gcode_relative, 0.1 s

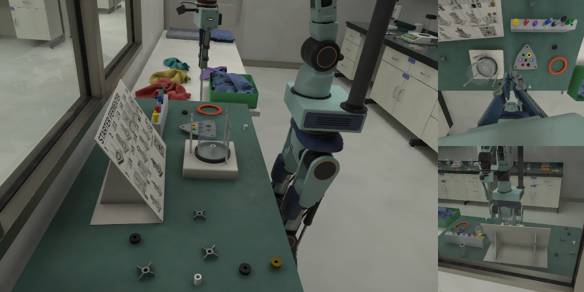R 439 12 325, 1 -1 -100, 28 -96 1, 7. Base. Camera 443 1136 642, -7 -86 -50, -100 3 8

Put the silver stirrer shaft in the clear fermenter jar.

G91 G1 X-7.6 Y22.2 Z4.4 A0.0 B-0.1 C0.5 S0.0
